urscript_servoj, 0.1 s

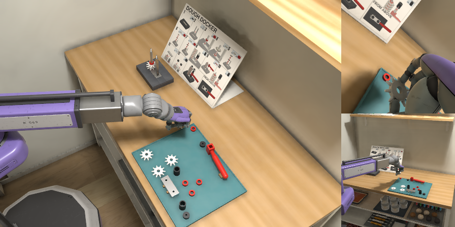R joints 38 87 115 15 -51 -28, 628 -394 94, 1 -3 -100, 96 -29 2, 15, tips 17 23 104, 17 73 105, 7 33 79, -8 29 72, -17 32 64. Torso joints 708. Base. Camera 29 -940 1172, 45 44 -78, 70 -71 0
servoj([0.6698, 1.5122, 0.115, 0.2641, -0.8932, -0.4824])
rq_move(215)
set_thumb([0.017, 0.023, 0.104])
set_index([0.017, 0.073, 0.105])
set_middle([0.007, 0.033, 0.079])
set_ring([-0.008, 0.029, 0.072])
set_little([-0.017, 0.032, 0.064])
set_torso([0.708])
set_base([0.000, 0.000, 0.0000])

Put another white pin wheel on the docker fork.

servoj([0.6127, 1.5159, 0.106, 0.2309, -0.8835, -0.4176])
rq_move(254)
set_thumb([0.017, 0.026, 0.103])
set_index([0.018, 0.070, 0.104])
set_middle([0.007, 0.033, 0.078])
set_ring([-0.008, 0.029, 0.070])
set_little([-0.017, 0.031, 0.065])
